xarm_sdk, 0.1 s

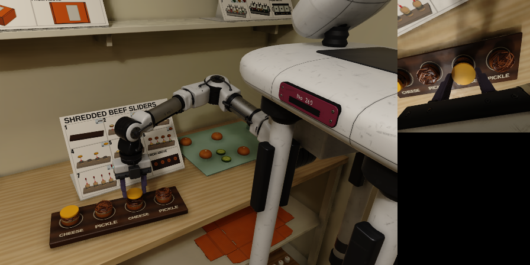R 448 433 79, 0 1 -100, 5 -100 -1, 52. Base. Camera -354 518 673, 84 -32 -43, -35 -94 2
arm.set_servo_cartesian([448.0, 433.1, 78.8, -179.6, 0.1, 3.1])
arm.set_gripper_position(405)
base.move(0.0, 0.0, 0.0)

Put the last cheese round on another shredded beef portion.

arm.set_servo_cartesian([448.1, 433.0, 69.5, -179.6, 0.1, 3.2])
arm.set_gripper_position(383)
